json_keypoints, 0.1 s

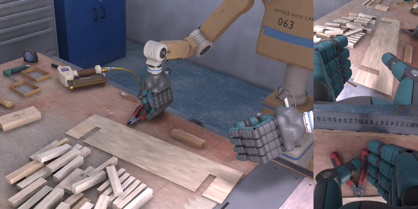R 486 -406 28, 3 0 -100, -5 100 0, 11, tips 0 -21 180, 43 16 183, 14 16 183, -14 16 183, -43 16 183. L 677 106 233, 42 -82 -39, -89 -45 0, 72, tips 0 51 181, 43 -47 184, 14 -47 184, -14 -47 184, -43 -47 184. Camera 1590 529 886, -67 -55 -50, -65 76 3
{"right": {"points": [482.4, -406.2, 147.5, 486.3, -421.7, 27.6, 484.8, -390.7, 27.6], "thumb": [0.0, -21.1, 179.8], "index": [42.7, 15.7, 183.3], "middle": [14.2, 15.7, 183.3], "ring": [-14.2, 15.8, 183.3], "little": [-42.7, 15.7, 183.3]}, "left": {"points": [626.9, 204.5, 279.8, 635.6, 85.2, 232.7, 717.9, 127.1, 232.4], "thumb": [0.0, 50.7, 180.9], "index": [42.7, -47.4, 183.7], "middle": [14.2, -47.4, 183.7], "ring": [-14.2, -47.4, 183.7], "little": [-42.7, -47.4, 183.7]}}

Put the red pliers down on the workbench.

{"right": {"points": [481.6, -406.2, 147.4, 486.2, -422.2, 27.5, 484.6, -390.5, 27.4], "thumb": [0.0, -22.2, 179.8], "index": [42.7, 16.7, 183.3], "middle": [14.2, 16.7, 183.3], "ring": [-14.2, 16.8, 183.3], "little": [-42.7, 16.7, 183.2]}, "left": {"points": [626.7, 204.6, 279.8, 635.2, 85.1, 232.7, 717.9, 127.2, 232.4], "thumb": [0.0, 51.4, 181.0], "index": [42.7, -47.8, 183.8], "middle": [14.2, -47.8, 183.8], "ring": [-14.2, -47.8, 183.8], "little": [-42.7, -47.8, 183.8]}}
